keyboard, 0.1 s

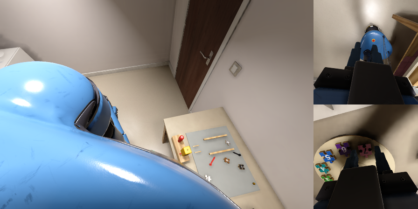R 583 882 -485, 0 100 0, -19 0 98, 41. L -306 742 337, 0 100 0, 99 0 15, 26. Base. Camera 948, 0 85 52, 100 0 0

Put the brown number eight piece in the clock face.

R> d5 r11 w12 q3
